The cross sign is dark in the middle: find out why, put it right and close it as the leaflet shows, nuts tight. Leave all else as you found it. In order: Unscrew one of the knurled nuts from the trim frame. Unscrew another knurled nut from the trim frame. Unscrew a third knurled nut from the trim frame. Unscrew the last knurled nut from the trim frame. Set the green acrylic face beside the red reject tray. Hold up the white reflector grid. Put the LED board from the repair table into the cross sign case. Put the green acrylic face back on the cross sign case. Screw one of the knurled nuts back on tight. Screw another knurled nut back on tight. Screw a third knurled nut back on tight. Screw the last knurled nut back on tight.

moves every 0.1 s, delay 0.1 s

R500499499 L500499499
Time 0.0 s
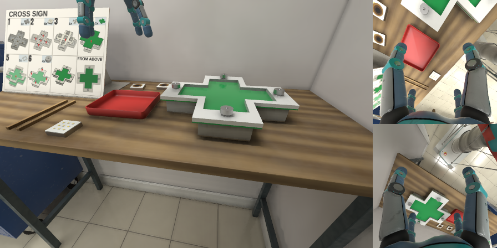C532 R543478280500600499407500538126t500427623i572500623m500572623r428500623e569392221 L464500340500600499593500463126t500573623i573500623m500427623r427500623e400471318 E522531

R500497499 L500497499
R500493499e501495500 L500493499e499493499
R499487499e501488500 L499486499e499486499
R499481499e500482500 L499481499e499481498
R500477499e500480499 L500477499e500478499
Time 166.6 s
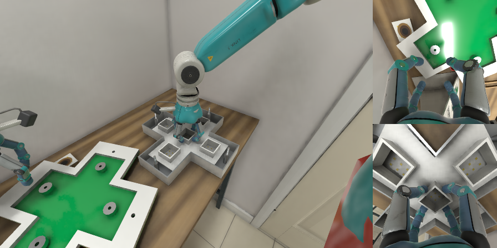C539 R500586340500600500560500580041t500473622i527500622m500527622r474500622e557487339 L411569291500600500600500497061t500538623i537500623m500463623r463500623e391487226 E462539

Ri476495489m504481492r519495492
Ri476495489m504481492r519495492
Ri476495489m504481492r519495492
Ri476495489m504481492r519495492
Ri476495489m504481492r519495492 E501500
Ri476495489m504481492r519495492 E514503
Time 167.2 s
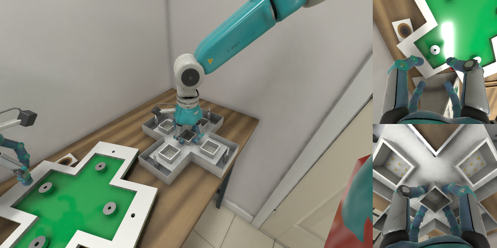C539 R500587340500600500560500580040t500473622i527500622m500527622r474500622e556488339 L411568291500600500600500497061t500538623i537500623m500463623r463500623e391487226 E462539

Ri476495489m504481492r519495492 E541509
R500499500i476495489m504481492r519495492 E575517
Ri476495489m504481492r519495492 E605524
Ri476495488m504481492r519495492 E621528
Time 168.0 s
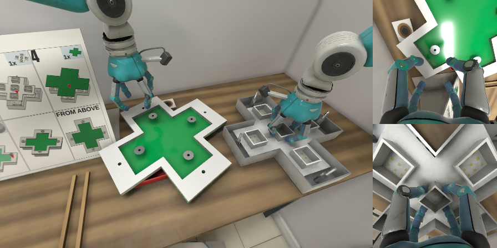C549 R573583313500600500598500522040t500473622i527500622m500527622r474500622e615484276 L474565334500600500574500432061t500538623i537500623m500463623r463500623e416484299 E502549

Ri476495489m504481492r519495492
Ri476495489m504481492r519495492
Ri476495489m504481492r519495492
Ri476495489m504481492r519495492
Ri476495489m504481492r519495492
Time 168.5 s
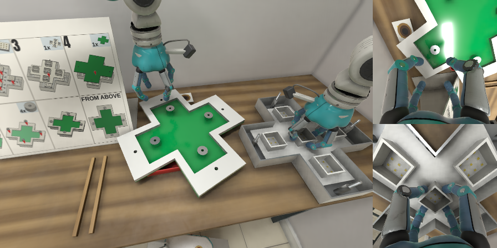C550 R577583310500600500599500517040t500473622i527500622m500527622r474500622e617484270 L479565335500600500570500429061t500538623i537500623m500463623r463500623e419484303 E505549

Rt500514494i479498491m503483493r517498493 Lt500499500i499500500m500502500r501500500
Rt500507498i490498497m502492498r508498498 Lt500497500i496500500m500504500r504500500
Rt500499500i500500501m500501500r499500500 Lt500499500i500500501m500501500r501500500
R500499499t500498500i501500500m500502500r498500500 Lt500496499i495500499m500505499r505500499
Rt500497500i502500500m500503500r497500500 Lt500499500i499500500m500501500r501500500
Rt500497500i503500499m500503500r497500500 Lt500496500i493500499m500506499r506500499
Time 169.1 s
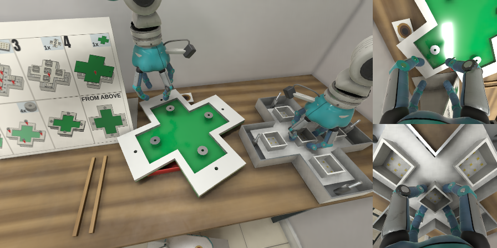C550 R577583310500600500599500517047t500470622i530500623m500530623r471500622e617484270 L479565335500600500570500429054t500534623i534500623m500467623r466500623e419484303 E505549

Ri503500500m500503500 Lt500500501i501500501m500499501r499500501
Rt500498500i503500500m500503500r498500500
Rt500498500m500503500r497500500 Lt500502500
Ri502500500r497500500 Lm500498500
Rt500498500r497500501
hold
R500498499
R500491499500498500500i501500500 L500499494501498499500
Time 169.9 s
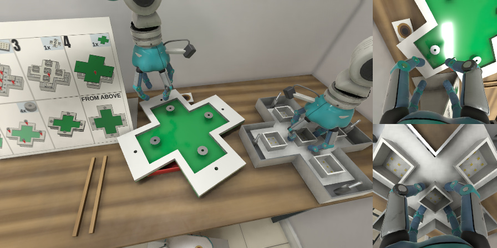C550 R577583309500600500599500517055t500466623i534500623m500534623r466500623e617484270 L479565335500600500570500429056t500535623i534500624m500465623r466500624e419484303 E505549

R500480499499496500500 L500499486501496498500
R498471500499493501500 L500499479501493497500
R494466503499489502500 L501499474502491496500
R485471508499483504500 L501500469502490496500
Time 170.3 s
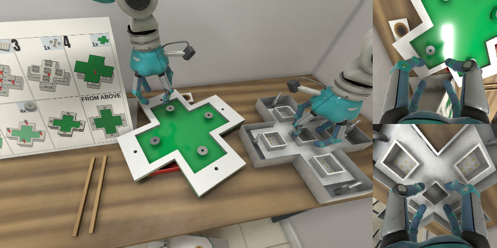C550 R576575310499600499597501525055t500466623i535500623m500534623r465500623e619477270 L479565329503600502576499434056t500535623i534500624m500465623r466500624e414484302 E505549

R473481514498478505500 L501501466502488495500
R463491518498474506500 L498502466502487494500
R458496521499472507500 L495503467502488494500
R457498522500471507500 L489505471502488494500
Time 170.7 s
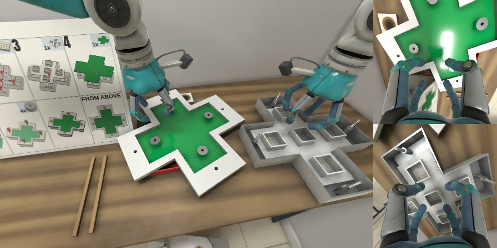C550 R564568316492600495583510556055t500466623i535500623m500534623r465500623e611478276 L479566315510599506586494448056t500535623i534500624m500465623r466500624e405487299 E505549

R456498522500471507500 L484507475501488494500
R456499522501471508500 L479510480501489495500
R457499522502471508500 L476511485501490495500
R465504518502475507500 L476511488500491495500
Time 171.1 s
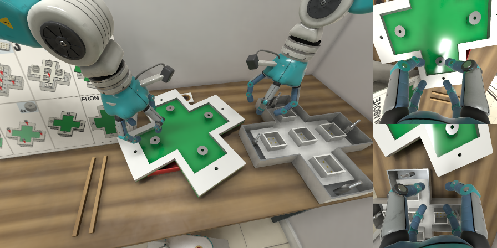C550 R545568326484598490550517585055t500466623i535500623m500534623r465500623e595484284 L472570305517598511592488463056t500535623i534500624m500465623r466500624e394491293 E505549

R473509513502480506500 L478509491500492496500
R484514507501486505500 L482507493501494497500
R493514503501491503500 L487505494501496498500
R499510500501496502500 L492503496500497499500
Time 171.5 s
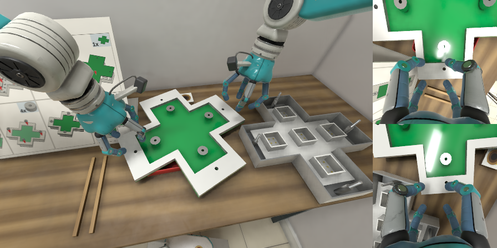C550 R535572332479597486524519595055t500466623i535500623m500534623r465500623e583491285 L463574302521597513595483474056t500535623i534500624m500465623r466500624e385493287 E505549

R500504499
L499499499500500500500
L500499499
hold
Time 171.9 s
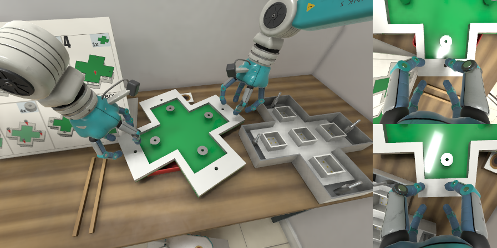C550 R534575332478597487522518596055t500466623i535500623m500534623r465500623e583492285 L462575302522597514595482475056t500535623i534500624m500465623r466500624e384493286 E505549

hold
Lt500514501i508500501
Li510500501
Lt500515500i510500501
Lt500515499i510500500
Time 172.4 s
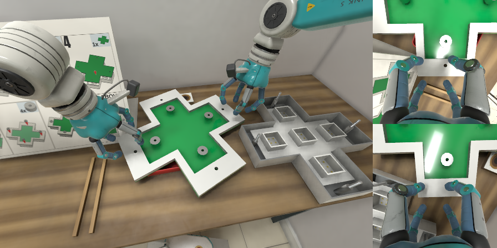C550 R534575332478597487522518596055t500466623i535500623m500534623r465500623e583492285 L462575302522597514595482475068t500547624i541500625m500465623r466500624e384493286 E505549

Lt500515498i510500500
Lt500515497i510500500
Lt500515496i510500499
Lt500514495i510500499
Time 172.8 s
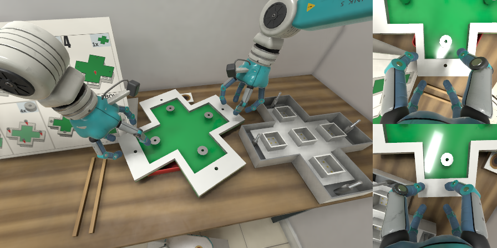C550 R534575332478597487522518596055t500466623i535500623m500534623r465500623e583492285 L462575302522597514595482475087t500565622i553500625m500465623r466500624e384493286 E505549

Lt500512495i510500498
Lt500509496i510500498
Lt500506498i510500498
Lt500505499i510500497
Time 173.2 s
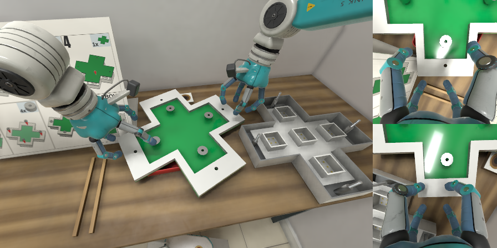C550 R534575332478597487522518596055t500466623i535500623m500534623r465500623e583492285 L462575302522597514595482475101t500580616i565500623m500465623r466500624e384493286 E505549

Rt500488500i509500500 Lt500504499i510500497
Rt500485500i510500501 Lt500505498i509500496
Rt500484500i510500501 Lt500506497i509500496
Rt500484498i510500500 Lt500505497i509500496
